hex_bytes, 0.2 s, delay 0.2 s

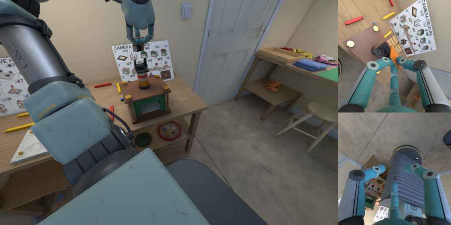R 514 284 -207, -19 96 22, -77 0 -64, 49, tips 0 -33 147, 28 16 147, -28 16 146. L -113 104 493, -25 77 59, -31 -64 71, 1, tips 0 11 146, 5 -4 146, -6 -4 145. Base. Head 50 45. Camera 491, 0 71 71, 100 0 0

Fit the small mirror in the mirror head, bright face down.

800800800800800800A6F8008008008008008008008008007FF7E7851800800800FF2800800800800800800800800800800800800800800
